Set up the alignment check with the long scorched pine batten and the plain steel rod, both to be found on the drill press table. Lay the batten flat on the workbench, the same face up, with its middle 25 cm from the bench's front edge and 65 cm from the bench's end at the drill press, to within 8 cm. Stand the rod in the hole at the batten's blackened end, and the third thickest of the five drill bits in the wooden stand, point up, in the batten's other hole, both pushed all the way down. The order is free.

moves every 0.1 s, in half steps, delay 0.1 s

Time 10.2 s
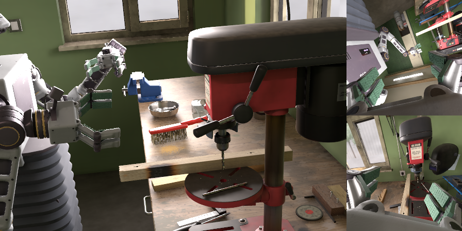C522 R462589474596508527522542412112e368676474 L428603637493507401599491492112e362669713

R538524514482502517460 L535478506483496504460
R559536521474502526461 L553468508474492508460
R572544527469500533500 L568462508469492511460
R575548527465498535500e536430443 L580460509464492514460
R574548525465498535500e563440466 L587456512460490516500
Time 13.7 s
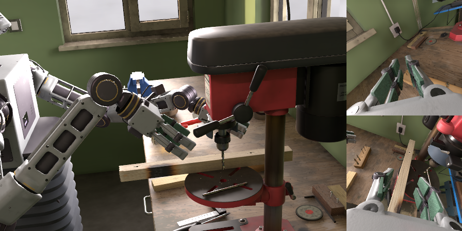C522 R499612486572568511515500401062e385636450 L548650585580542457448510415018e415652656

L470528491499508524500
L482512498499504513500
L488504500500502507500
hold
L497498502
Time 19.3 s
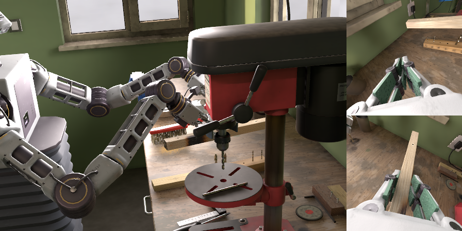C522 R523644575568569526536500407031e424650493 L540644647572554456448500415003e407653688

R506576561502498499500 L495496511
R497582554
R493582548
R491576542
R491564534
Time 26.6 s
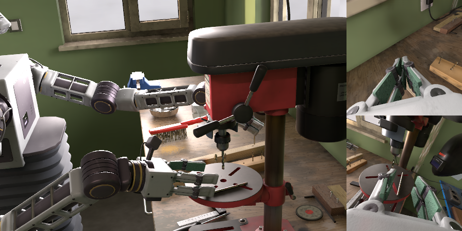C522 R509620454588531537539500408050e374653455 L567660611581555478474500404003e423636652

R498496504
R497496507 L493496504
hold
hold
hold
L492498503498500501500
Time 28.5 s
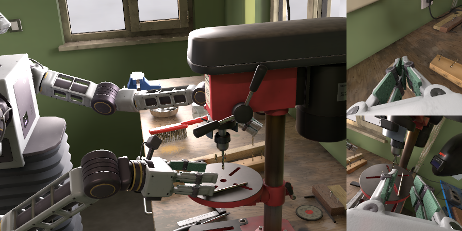C522 R509620454588531537539500408035e374653455 L566661613580556478474499404003e423637653

R502500506 L494508502
R500500507 L494510502
R496494501 L497496502
hold
hold
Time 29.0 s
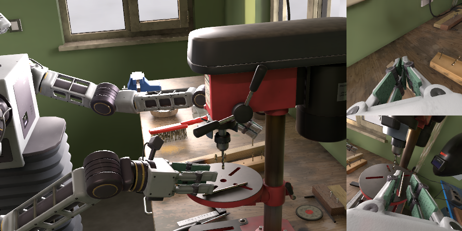C522 R510621455588531537539500408024e374654455 L566663613580556478474499404003e422638652

hold
hold
hold
hold
L492496503
L492498503
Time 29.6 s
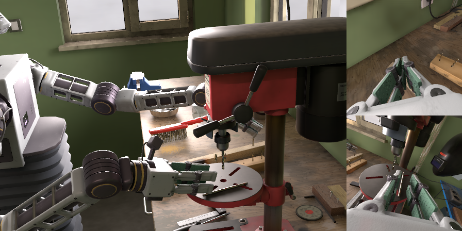C522 R510621455588531537539500408024e374653455 L566662613580556478474499404003e423637652

hold
L495500503
L495504503
L497508502
L497512502
L497496502
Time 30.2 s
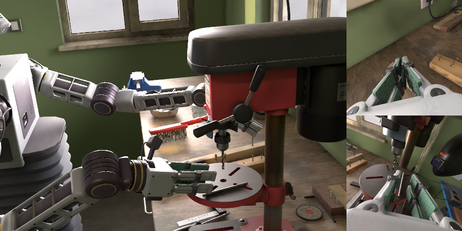C522 R509621455588531537539500408024e374653455 L566662613580555477474499404003e422638653

hold
hold
hold
hold
hold
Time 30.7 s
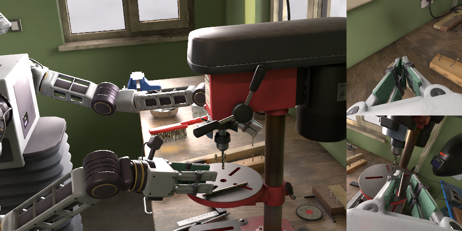C522 R510621455588531537539500408024e374653455 L566662613580556478474499404003e422638653

L495498503
L495502503
L495504503
L497506502
hold
hold
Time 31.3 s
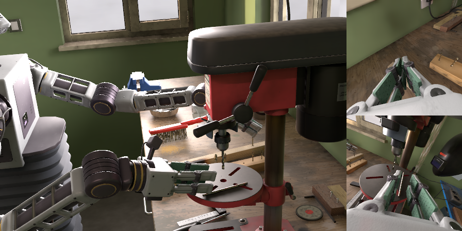C522 R509621455588531537539500408024e374653455 L566662613580555477474499404003e422638653

L495508503
L496508505
L498506504
L498506501
L496506501
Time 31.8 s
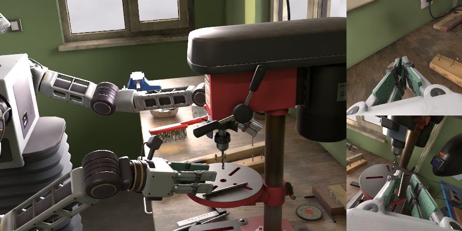C522 R509621455588531537539500408024e374653455 L566662613580556477474499404003e422638653

hold
L494506502
hold
L492506503
L493506504
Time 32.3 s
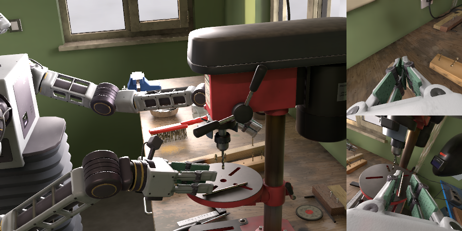C522 R510621455588531537539500408024e374653455 L566662613580555478474499404003e422638653

hold
L494508506
L497508507
hold
L499506506
L500506507
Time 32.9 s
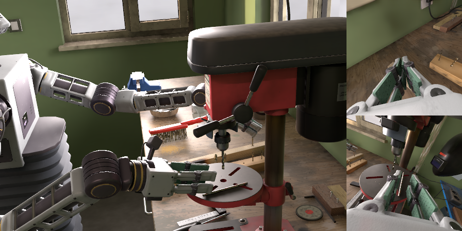C522 R509621455588531537539500408024e374653455 L566662613580555477473498404003e422638653

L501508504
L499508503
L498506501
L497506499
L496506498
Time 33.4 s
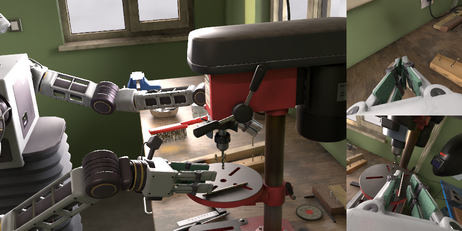C522 R509621455588531537539500408024e375653455 L566662613580556477474499404003e423637652

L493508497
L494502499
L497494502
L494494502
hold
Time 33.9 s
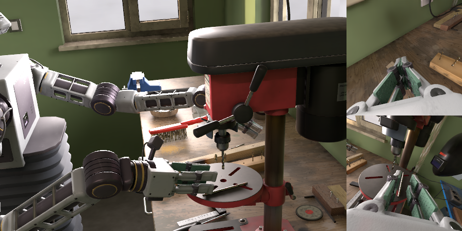C522 R510621455588531537539500408024e374653455 L567664612580556478474499404000e423638652

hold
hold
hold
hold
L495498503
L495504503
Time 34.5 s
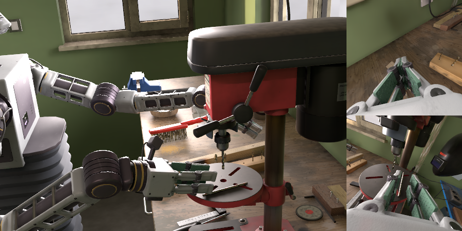C522 R510621455588531537539500408024e374653455 L566664612580556478474499404000e422638652

L495508503
L496508501
L496506501
L494506502
L495508503
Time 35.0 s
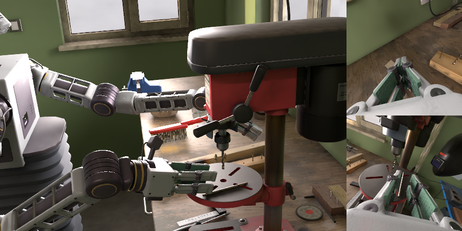C522 R510621455588531537539500408024e374653455 L566666612580556478474499404000e422638652

L495508503
L494508502
L494506502
L497506502
L497506502
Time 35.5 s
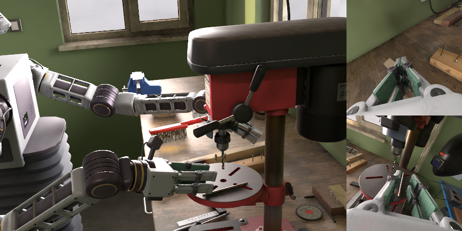C522 R510621455588531537539500408024e374653455 L566669612580556478474499404000e422639651

L495504503
hold
hold
L494496502
R499498503
R501502504
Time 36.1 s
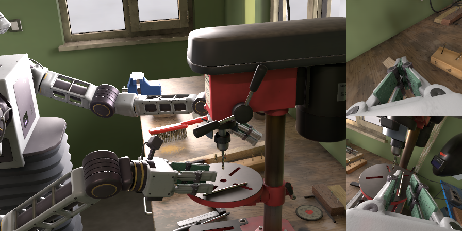C522 R510621455588531537539500408024e374653455 L566671612580556478474499404000e422639651

R502504506
R502504506
R502504506
R502506506
R502508506
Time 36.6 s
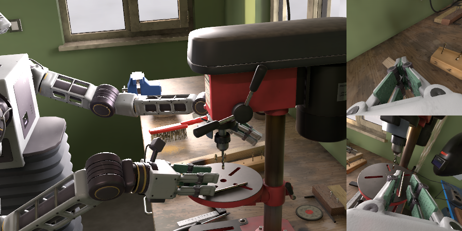C522 R511623456588531537539500408024e375654456 L566671612580556478474499404000e422639651

R501508504
R497508502
R497506502
R497506502
R497496502
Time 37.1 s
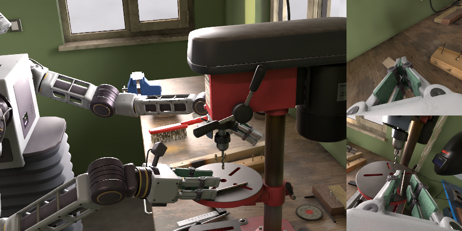C522 R511625456588531537539500408024e374655456 L566671612580556478474499404000e422639651

hold
hold
hold
hold
hold
R497496502500500500476 L494496502500500500530
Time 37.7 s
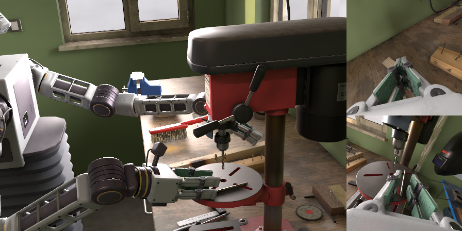C522 R511625456588531537539500408024e374655456 L566671612580556478474499404000e422639651

R497498502
hold
hold
hold
hold
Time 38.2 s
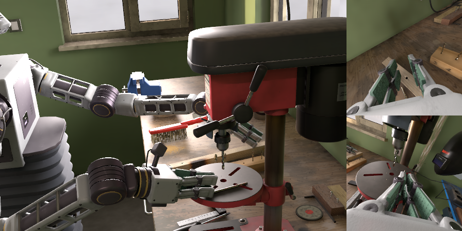C522 R511626456588531537539500408005e374655456 L566671612580556478474499404030e422640651

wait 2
L491474504506504498486
L483456504517510496500
L478454507537520495500
L478468510555532493500
L480476513568542491500
L480482513578546492500
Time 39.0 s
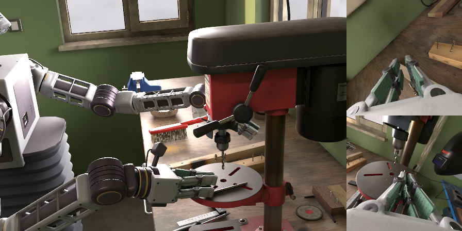C522 R511626456588531537539500408005e374655456 L563663613579558481461524411016e421641656

L481486510579548493500
L481490510579550496500
L481494510578552499500
L481496510578552499500
L481498510577554500500
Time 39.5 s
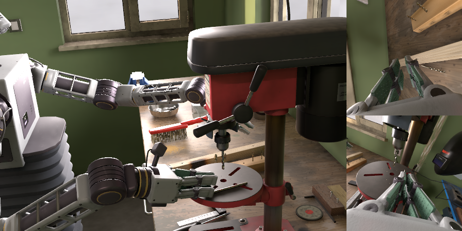C522 R511626456588531537539500408005e374655456 L558661616576565492436572475016e423636663

L481500510576554503500
L481502510575554506500
L481506510575556508500
L481508510574556511500
L479508509573556512500
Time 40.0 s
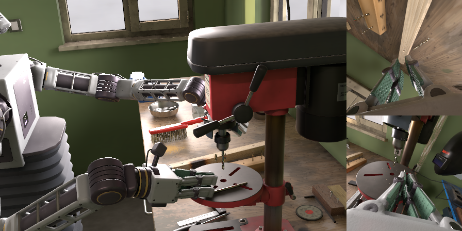C522 R511626456588531537539500408005e374655456 L554662618572569503442558558016e424631666

L481508508565554512500e508472497
L484510508558550512500
L489518509543534510500
L493522504526520507500
L496516501512512504500
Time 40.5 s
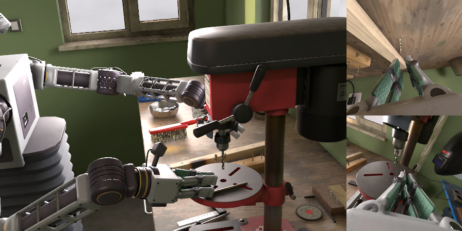C522 R511626456588531537539500408005e374655456 L550666620568573512476507597016e425625667

L496508501506506501500
hold
L497498502
hold
hold
hold
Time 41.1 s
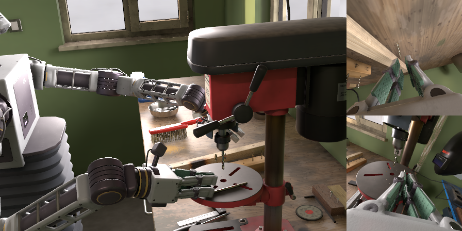C522 R511626456588531537539500408005e374655456 L550669620567573513481500598016e425626667

hold
L499498503
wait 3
L496498501
L494502499
L494506499
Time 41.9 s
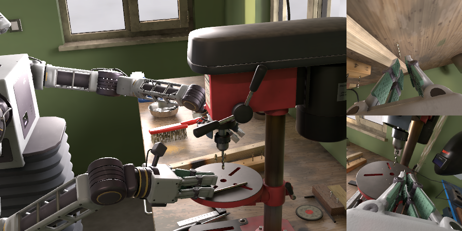C522 R511626456588531537539500408005e374655456 L550669619567573513481500598016e425626666

L494506499
L496506501
L497508499
L497508499
L496506501
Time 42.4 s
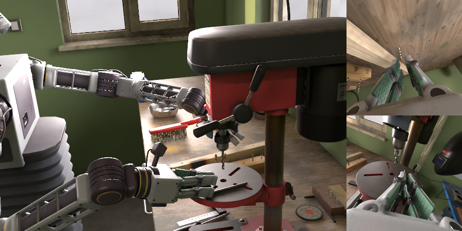C522 R511626456588531537539500408005e374655456 L550672619567573513481500598016e425627666

L497506502
L497508502
L497508502
L497506502
L497506502
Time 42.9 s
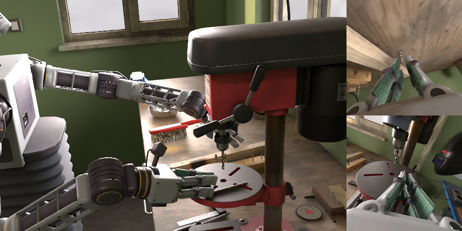C522 R511626456588531537539500408005e374655456 L550675619567573513481500598016e425628665

L496508501
L497508502
L497508502
L497508502
L497508502
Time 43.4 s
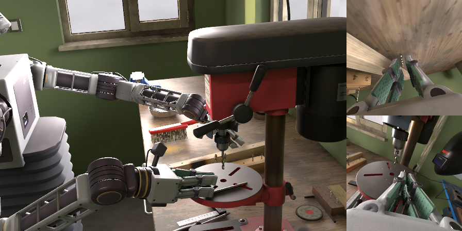C522 R511626456588531537539500408005e374655456 L549678619567573513481500598016e425629665

L497506502
R497496502 L497496502
hold
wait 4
L497498502500500500484
L497500502
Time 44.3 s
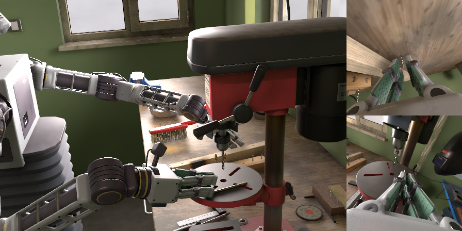C522 R511626456588531537539500408005e374655456 L549679619567573513481500598016e424630665

hold
hold
hold
hold
L497486502
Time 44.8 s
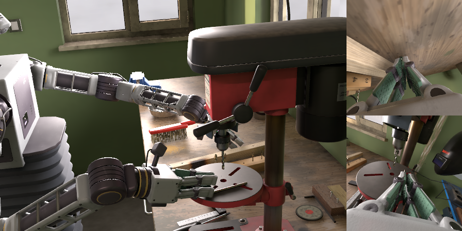C522 R511626456588531537539500408005e374655456 L549679619567573513481500598003e424630665

L497472502
L499462503
L498462501
L497466499
L496472501
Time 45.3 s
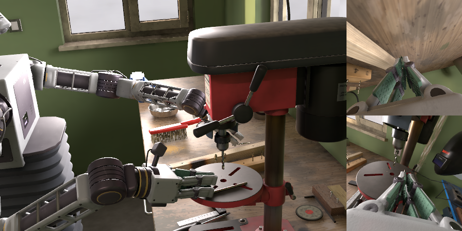C522 R511626456588531537539500408005e374655456 L550672619567573513481500598003e425628666

L497480502
hold
hold
hold
L498492497487488499500
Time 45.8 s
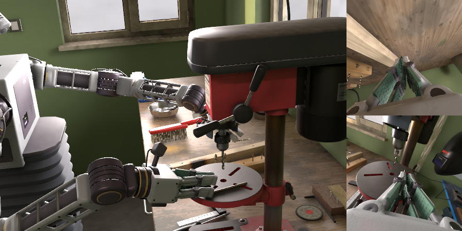C522 R511626456588531537539500408005e374655456 L550669619567573513481500598003e425626666

L498484494472476497500
L501480490458464494500
L501478487447454492500
L503476486441448491500
L504478488440446492500
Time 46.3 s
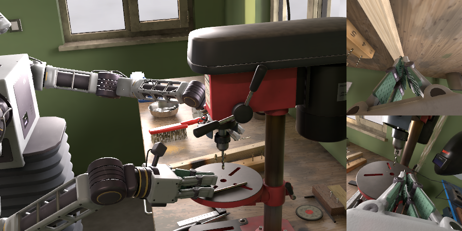C522 R511626456588531537539500408005e374655456 L550665616567574507454534582003e425628665

L505482489439446495500
L505482489438446497500
L505484489438448497500
L507486493440448499500
L508486497438446500500
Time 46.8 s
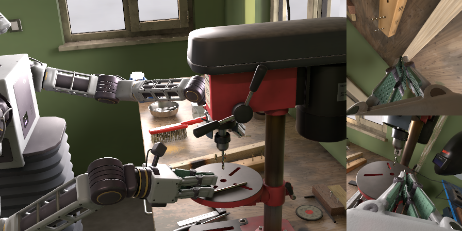C522 R511626456588531537539500408005e374655456 L553662613568573499428567520003e424631661

L508486497438446500500
L507486500439446502500
L507484503438448505500e505494482
L505486504438448507500
L507486507438448507500
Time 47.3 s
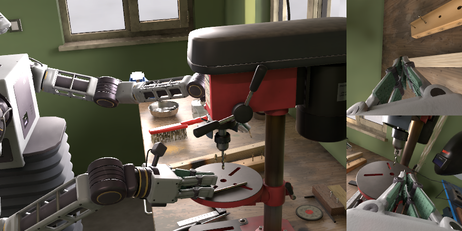C522 R511626456588531537539500408005e374655456 L556659612568572491435555447003e424633658

L505490508439448509500
L505492508439448509500
L503492508446454509500
L502494511455460508500
L501506509468472506500
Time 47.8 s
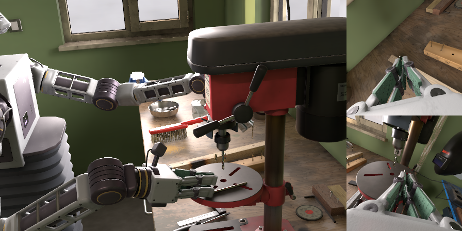C522 R511626456588531537539500408005e374655456 L558657614568571483464512407003e424634656

L498518504482486502500
L497522502493494500500
L497516502
L497510502
L496504501
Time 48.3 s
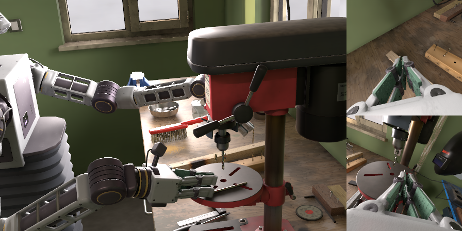C522 R511626456588531537539500408005e374655456 L559662615569570481478496403003e423637655

hold
hold
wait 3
L495500503501500497500
L494504502501500494500
L495506503
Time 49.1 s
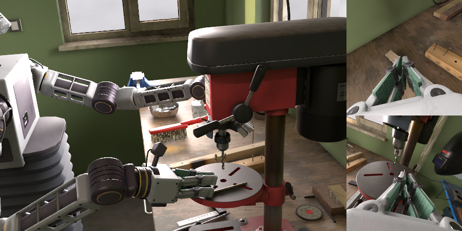C522 R511626456588531537539500408005e374655456 L558663615570569482478497403003e422638655

L498504504
L497502502
hold
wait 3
L497498502
hold
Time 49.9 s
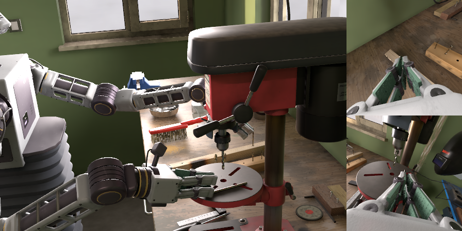C522 R511626456588531537539500408005e374655456 L558665615570569482478497403003e422640656

L497500502
hold
hold
L497498502
L497500502
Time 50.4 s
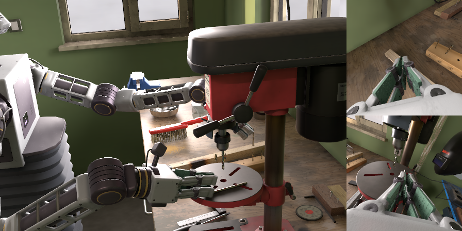C522 R511626456588531537539500408005e374655456 L558665615570569482478497403003e422640656

hold
L496500501
L496502501
L497504502
L495506503
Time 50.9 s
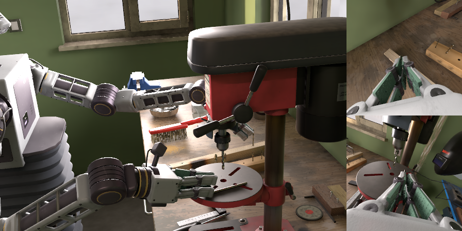C522 R511626456588531537539500408005e374655456 L558666615570569482478497403003e422640655

L495506503
L497508502
L497506502
L496506501
L497506502
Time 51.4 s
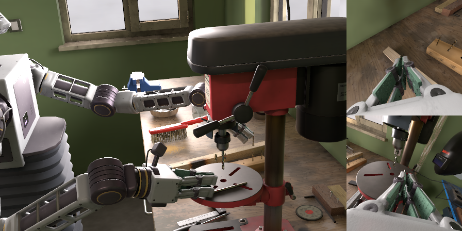C522 R511626456588531537539500408005e374655456 L558669615570569482478497403003e421641655

L497506502
L496506501
L496504501
L496504501
L497502502
